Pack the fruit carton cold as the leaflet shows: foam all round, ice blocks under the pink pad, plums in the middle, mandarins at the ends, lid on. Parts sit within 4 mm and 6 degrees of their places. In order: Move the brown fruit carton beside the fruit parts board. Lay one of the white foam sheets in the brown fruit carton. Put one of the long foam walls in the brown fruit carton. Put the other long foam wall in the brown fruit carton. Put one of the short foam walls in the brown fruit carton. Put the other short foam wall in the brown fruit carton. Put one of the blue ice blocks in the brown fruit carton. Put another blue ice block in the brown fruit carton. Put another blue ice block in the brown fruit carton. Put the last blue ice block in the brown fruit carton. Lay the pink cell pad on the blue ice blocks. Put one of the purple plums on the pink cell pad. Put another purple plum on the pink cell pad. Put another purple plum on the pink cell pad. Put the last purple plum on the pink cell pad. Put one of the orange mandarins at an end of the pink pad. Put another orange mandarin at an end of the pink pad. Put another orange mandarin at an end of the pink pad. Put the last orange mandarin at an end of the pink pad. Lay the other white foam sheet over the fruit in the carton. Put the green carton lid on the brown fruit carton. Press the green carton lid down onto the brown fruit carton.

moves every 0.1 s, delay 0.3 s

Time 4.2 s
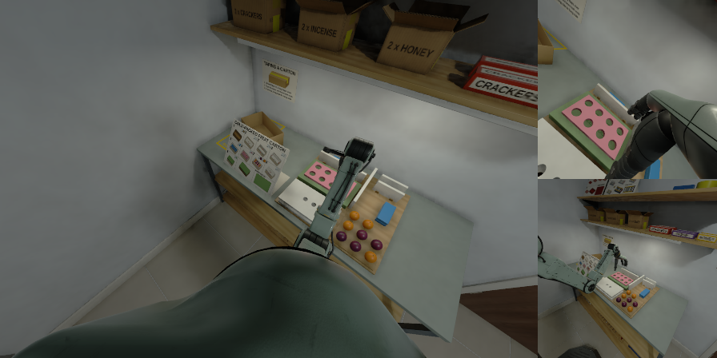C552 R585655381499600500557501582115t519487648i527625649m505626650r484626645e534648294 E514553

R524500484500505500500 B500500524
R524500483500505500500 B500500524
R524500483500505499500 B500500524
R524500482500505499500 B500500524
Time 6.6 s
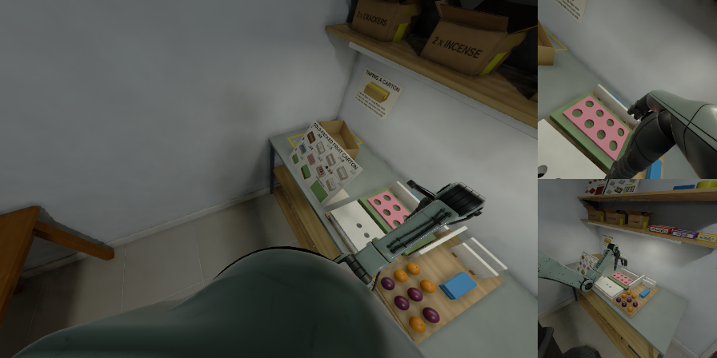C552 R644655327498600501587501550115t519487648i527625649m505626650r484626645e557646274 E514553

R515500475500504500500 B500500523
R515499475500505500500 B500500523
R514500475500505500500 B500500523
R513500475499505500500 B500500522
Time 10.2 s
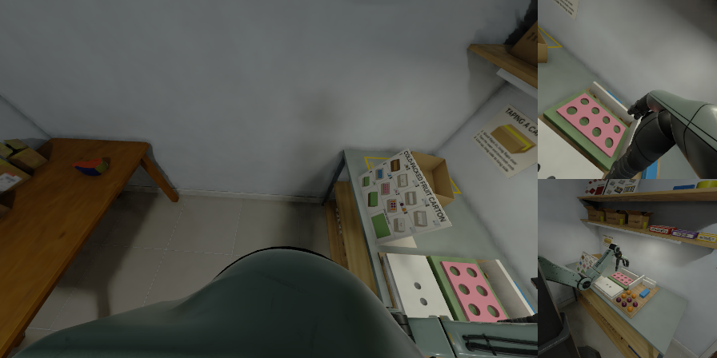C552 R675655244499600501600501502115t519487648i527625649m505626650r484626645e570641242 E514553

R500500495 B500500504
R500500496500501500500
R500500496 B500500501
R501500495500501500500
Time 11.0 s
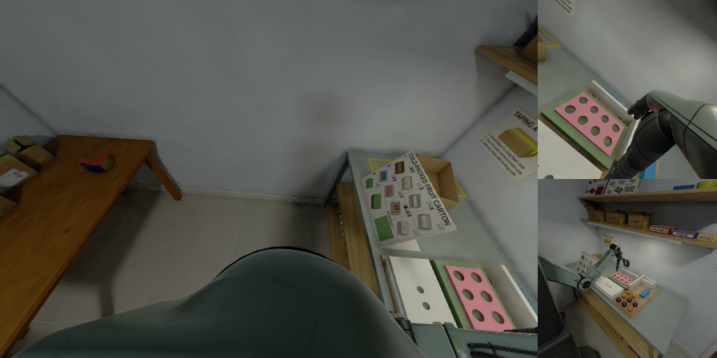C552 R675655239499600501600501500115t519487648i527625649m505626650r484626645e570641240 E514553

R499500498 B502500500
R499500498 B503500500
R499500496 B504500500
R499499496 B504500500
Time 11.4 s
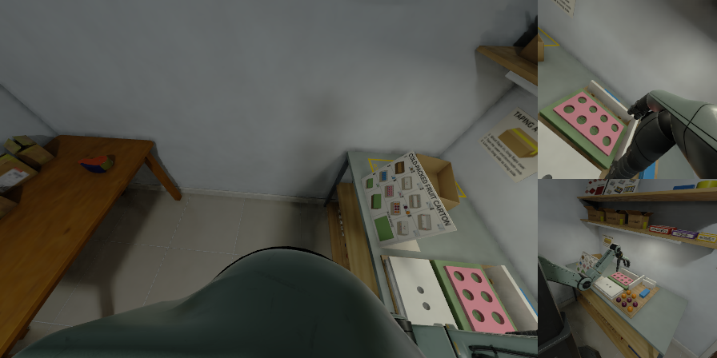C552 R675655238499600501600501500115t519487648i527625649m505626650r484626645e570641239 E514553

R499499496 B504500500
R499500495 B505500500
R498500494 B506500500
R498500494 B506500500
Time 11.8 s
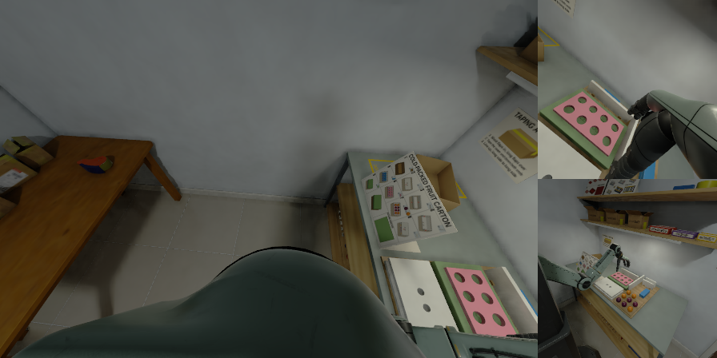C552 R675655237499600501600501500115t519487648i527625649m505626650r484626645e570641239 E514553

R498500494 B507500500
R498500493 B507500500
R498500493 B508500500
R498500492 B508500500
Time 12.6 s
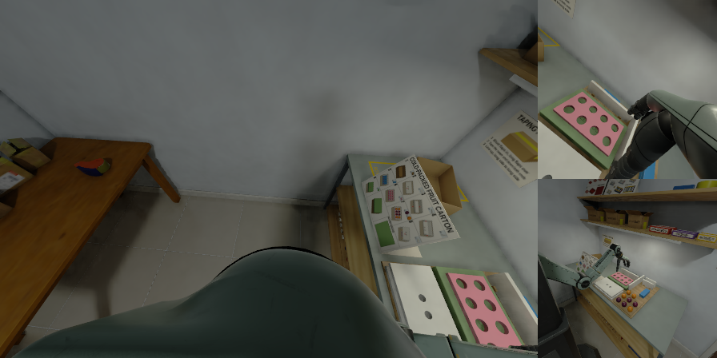C552 R674655231499600501600501500115t519487648i527625649m505626650r484626645e569641236 E514553

R497500489 B511500500
R497500489 B511500500
R497500489 B512500500
R497500489 B512500501
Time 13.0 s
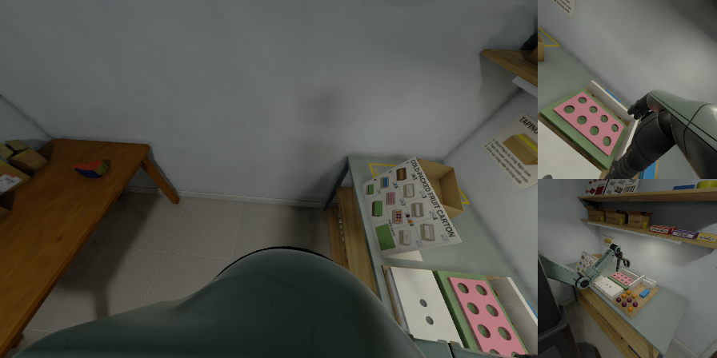C552 R672655227499600501600501500115t519487648i527625649m505626650r484626645e569642234 E514553

R497499488 B513500501
R497499488 B513500500
R497500488 B513500500
R496500487 B513500500
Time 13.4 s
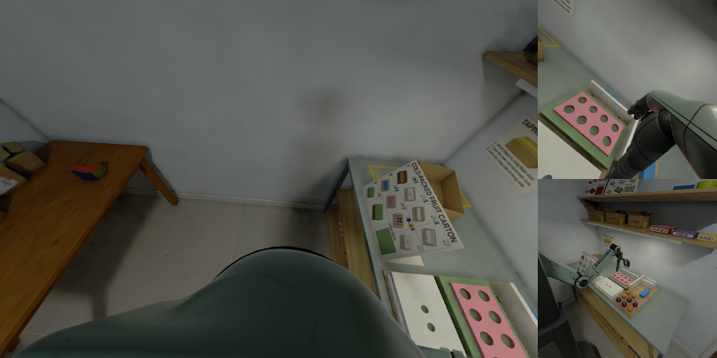C552 R671655222499600501600501500115t519487648i527625649m505626650r484626645e568642232 E514553

R496500486 B514500500
R496500486 B515500500
R496500486 B515500500
R497499487 B515500500
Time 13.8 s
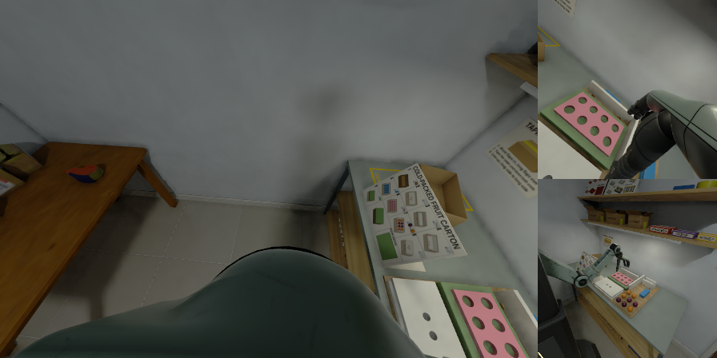C552 R670655216499600501600501500115t519487648i527625649m505626650r484626645e567642229 E514553

R497499486 B515500500
R496500485 B515500500
R496500485 B516500500
R496500484 B516500500
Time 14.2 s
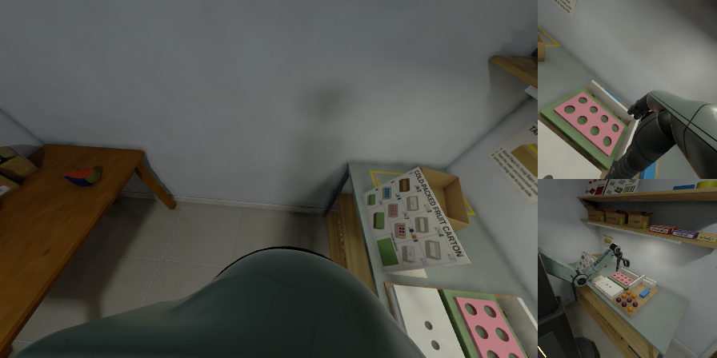C552 R668655210499600501600501500115t519487648i527625649m505626650r484626645e566642226 E514553

R496500484 B516500500
R496500485 B517500500
R496500484 B517500500
R495500484 B517500500
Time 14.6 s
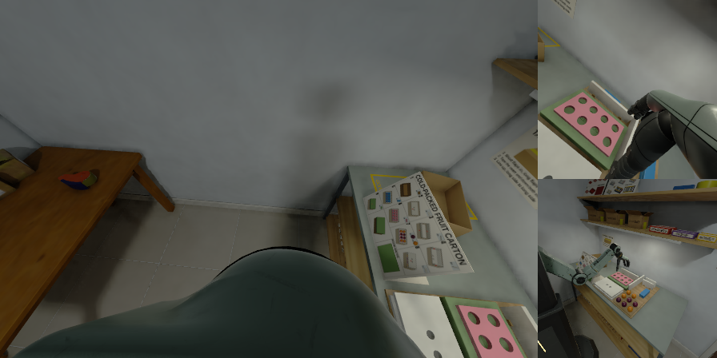C552 R666655203499600501600501500115t519487648i527625649m505626650r484626645e566642223 E514553

R495500484 B517500500
R496500484 B517500500
R496500484 B517500500
R496499483 B517500500
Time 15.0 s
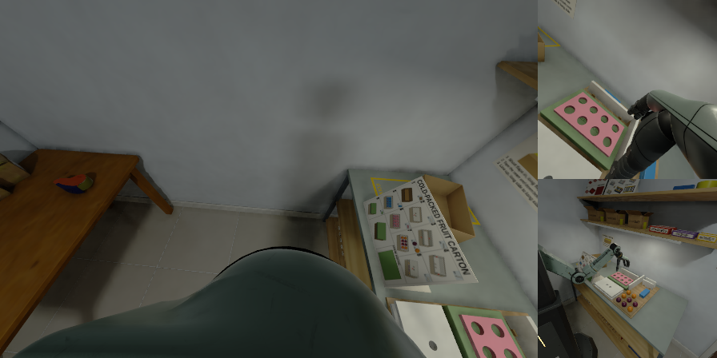C552 R665655196499600501600501500115t519487648i527625649m505626650r484626645e565641219 E514553

R496499484 B517500500
R495500484 B518500500
R495500483 B518500500
R496499483 B517500500
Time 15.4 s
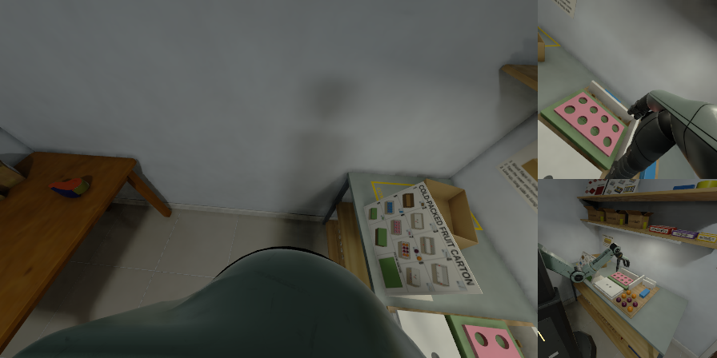C552 R663655189499600501600501500115t519487648i527625649m505626650r484626645e564641216 E514553

R496499483 B517500500
R496500484 B517500500
R496500484 B517500500
R495500484 B518500500
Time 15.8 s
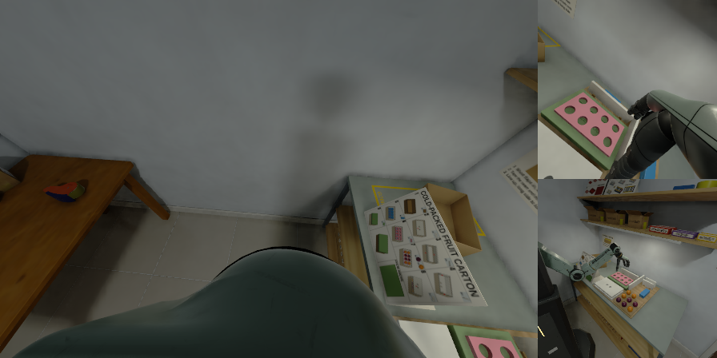C552 R661655182499600501600501500115t519487648i527625649m505626650r484626645e564640212 E514553

R495500484 B518500500
R496500484 B517500500
R496500484 B517500500
R495500483 B517500500
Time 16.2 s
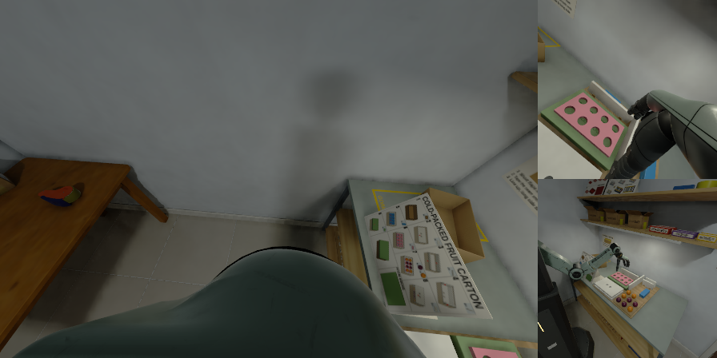C552 R659655175499600501600501500115t519487648i527625649m505626650r484626645e563639208 E514553

R496499484 B516500500
R496499485 B516500500
R495500484 B516500501
R496500485 B516500500
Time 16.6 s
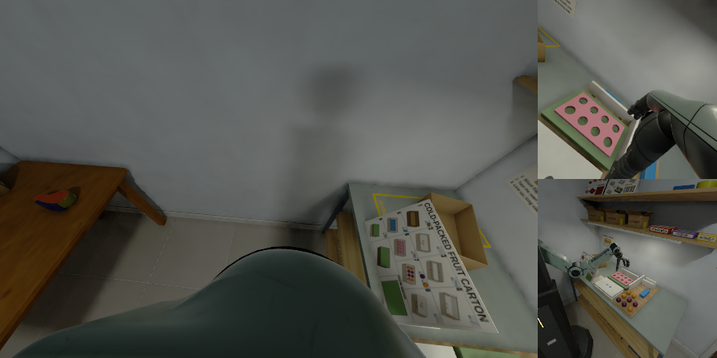C552 R657655167499600501600501500115t519487648i527625649m505626650r484626645e562637205 E514553

R497500486 B516500500
R496500485 B516500500
R496500486 B515500500
R496500486 B515500500
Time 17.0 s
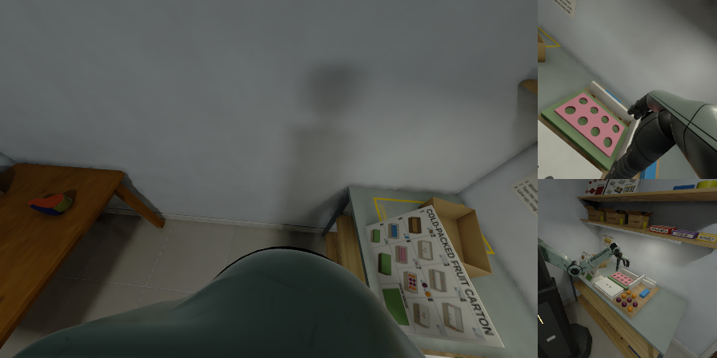C552 R655655161499600501600501500115t519487648i527625649m505626650r484626645e562636201 E514553

R496500486 B515500500
R496499486 B514500500
R497499487 B513500500
R497499487 B513500500
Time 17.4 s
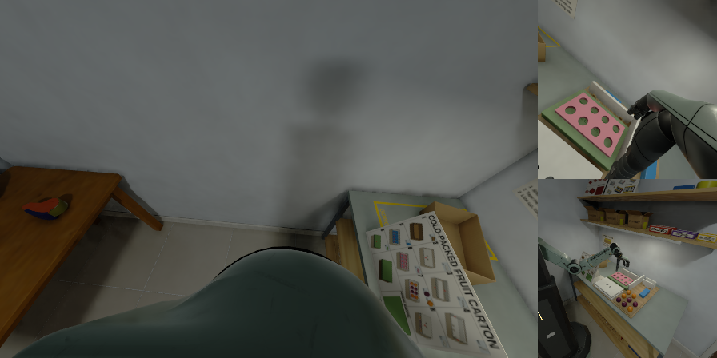C552 R654655154498600501600502500115t519487648i527625649m505626650r484626645e561634198 E514553

R496500487 B514500500
R496500488 B513500500
R497500489 B512500500
R497500489 B512500500
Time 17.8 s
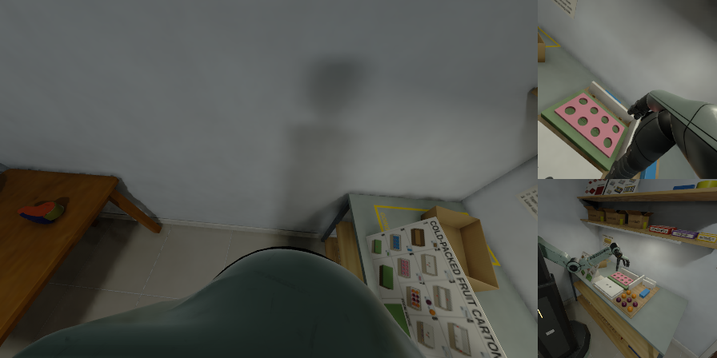C552 R652655148499600501600501500115t519487648i527625649m505626650r484626645e561632194 E514553

R497500489 B512500500
R497500490 B511500500
R497500490 B510500500
R497499490 B510500500
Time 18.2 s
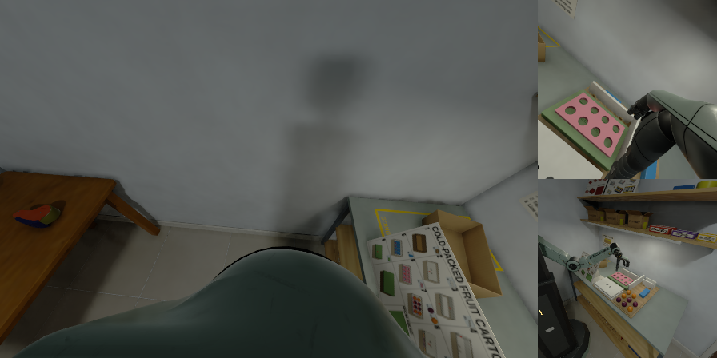C552 R651655143499600501600501500115t519487648i527625649m505626650r484626645e561630192 E514553

R498499490 B510500500
R498500491 B509500500
R498500492 B509500500
R498500493 B508500500
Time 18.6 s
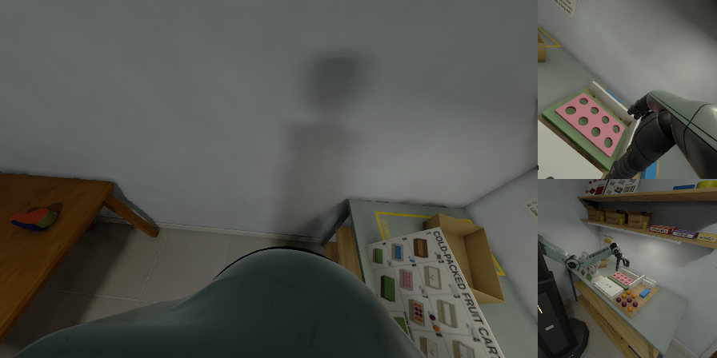C552 R650655138499600501600501500115t519487648i527625649m505626650r484626645e560628189 E514553

R498500493 B508500500
R498499493 B507500500
R498499494 B506500500
R498500494 B506500500
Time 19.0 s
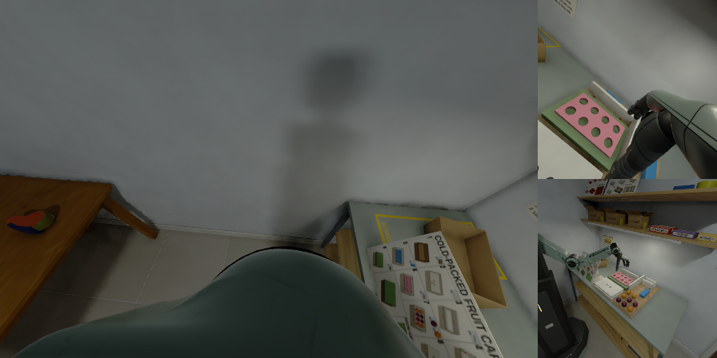C552 R649655135499600501600501500115t519487648i527625649m505626650r484626645e560627187 E514553

R498500495 B506500500
R499500496 B505500500
R499500497 B504500501
R499500496 B504500500
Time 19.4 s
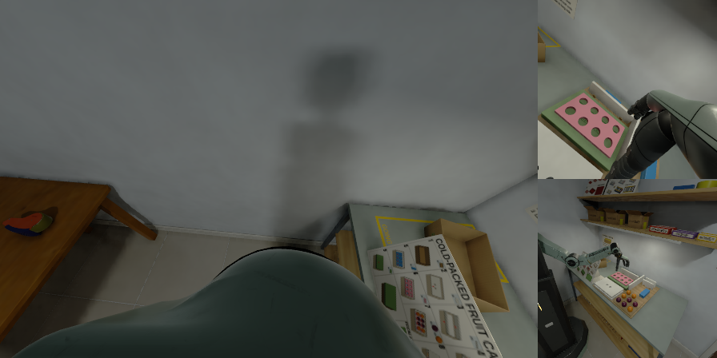C552 R648655132499600501600501500115t519487648i527625649m505626650r484626645e560625185 E514553

R499500497 B503500500
R499500498 B502500500
R499499498 B502500500
R499499498
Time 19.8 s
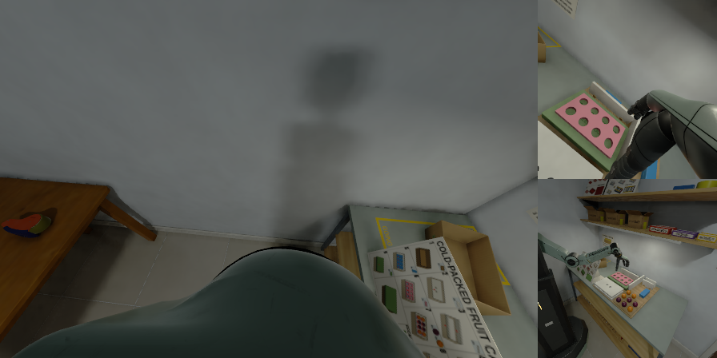C552 R648655130499600501600501500115t519487648i527625649m505626650r484626645e560624184 E514553

hold
hold
hold
E497500
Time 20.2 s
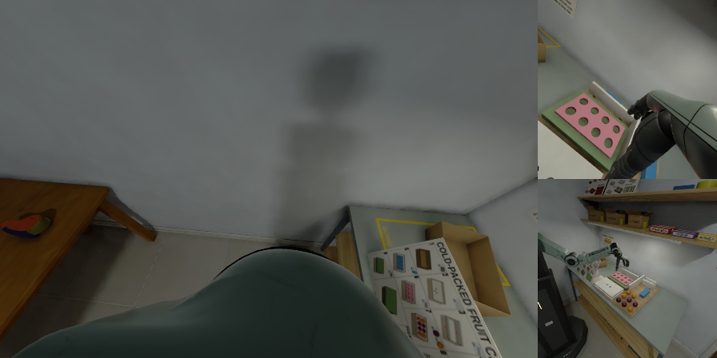C552 R647655129499600501600501500115t519487648i527625649m505626650r484626645e560624184 E514553

E481499
E455498
E423496
E393495
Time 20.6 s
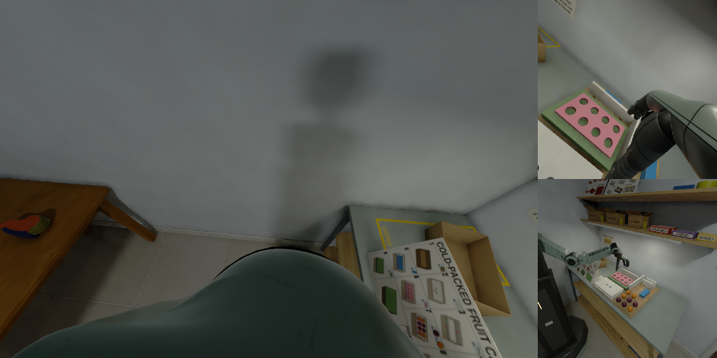C552 R647655130499600501600501500115t519487648i527625649m505626650r484626645e560624184 E514553

E369494
E353493
E346492
E349493
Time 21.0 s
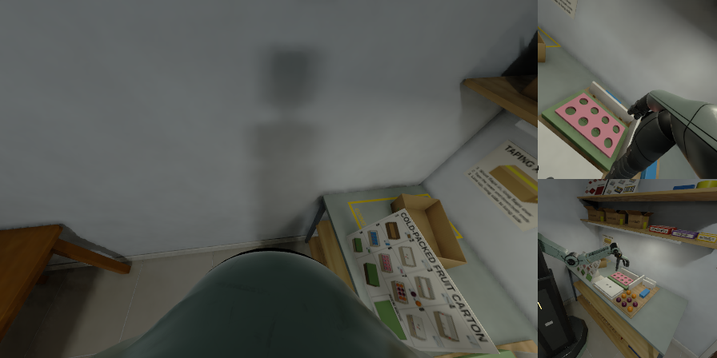C552 R670655175498600501596501528115t519487648i527625649m505626650r484626645e571624203 E498552

E362493
E385495
E415496
E448498
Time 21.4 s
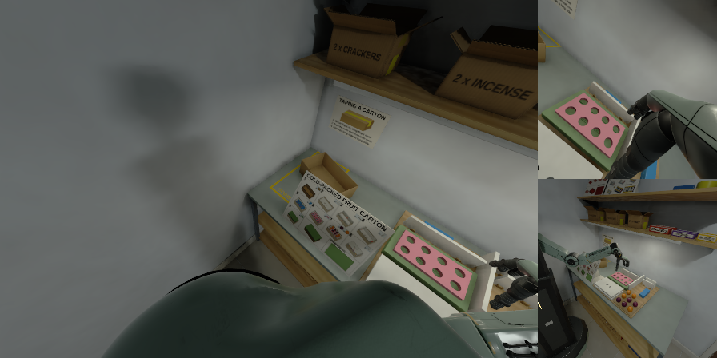C550 R669656290498600500559501580115t519487648i527625649m505626650r484626645e574625252 E460550

hold
hold
hold
hold
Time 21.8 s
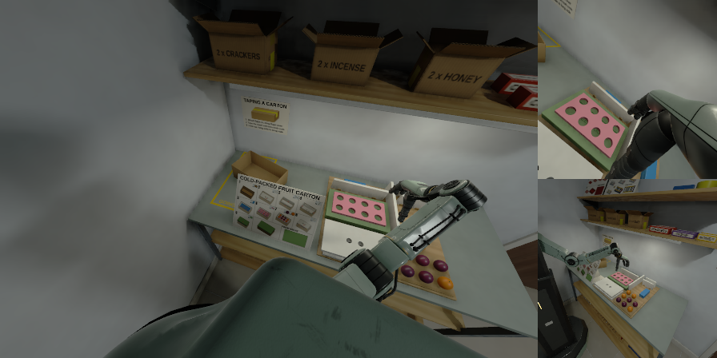C549 R630656355499600499521501598115t519487648i527625649m505626650r484626645e558625281 E436549

hold
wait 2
B507500500
B520500500
B533500500
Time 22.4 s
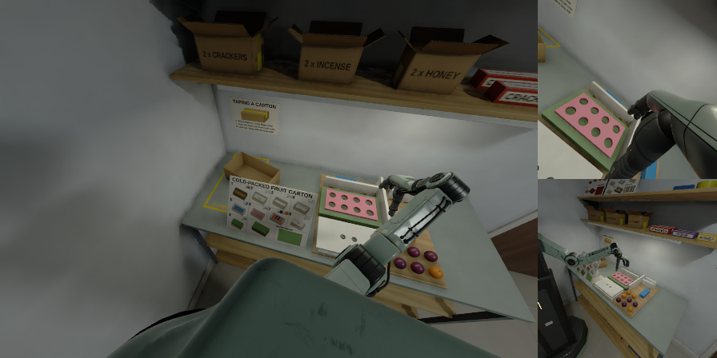C549 R625656360499600499517501598115t519487648i527625649m505626650r484626645e557625283 E434549

B542500501
B547500501
B545500501
B538500500
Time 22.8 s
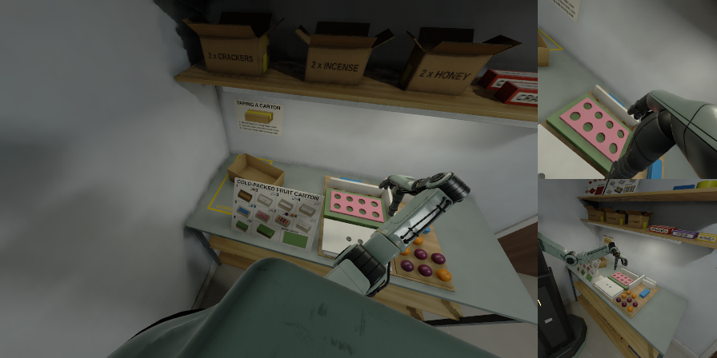C549 R625656360498600499517501598115t519487648i527625649m505626650r484626645e558625282 E434549

B526500500
B512500500
hold
hold
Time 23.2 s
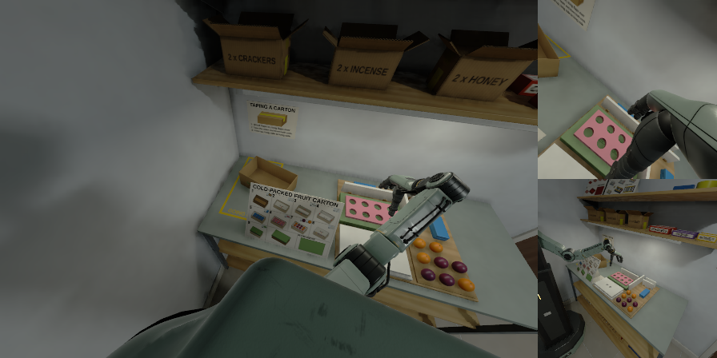C549 R626656359499600499518501598115t519487648i527625649m505626650r484626645e559625282 E434549

hold
hold
hold
hold
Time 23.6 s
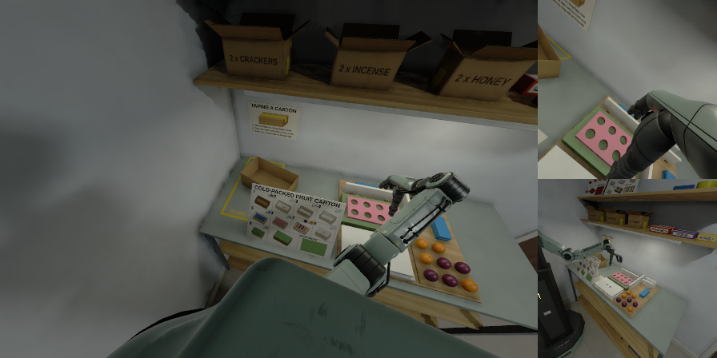C549 R625656360498600499518501598115t519487648i527625649m505626650r484626645e556625283 E434549

hold
hold
Rt500496499i500505498m500502499
Rt499487494i500513493m500510495r500505497
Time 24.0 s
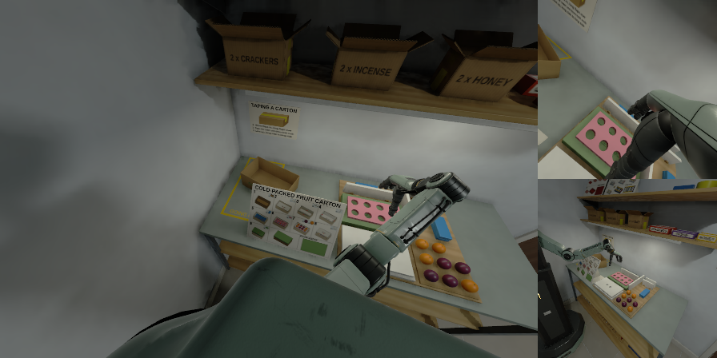C549 R625656360499600499517501598115t519487648i527625649m505626650r484626645e557625283 E434549

Rt498478488i500522486m500514490r500516491
Rt501475482i500526480m500522484r500524483
Rt500482485m500521483r500525481
Rt500490490i500510489r500514487
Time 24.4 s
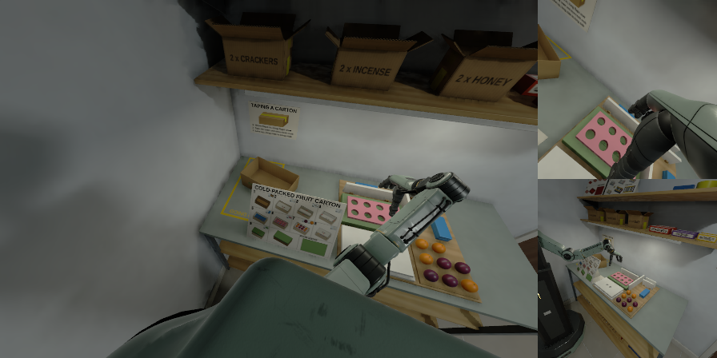C549 R625656360499600499517501598115t519479644i527631647m505631647r484629644e557625283 E434549

Rt499496495i500504495m500507493r500507492
Rt501498498r500502497
Rt501501500i500497502m500498502r500498502
R498500504t501505503i500493506m500494506r500494507
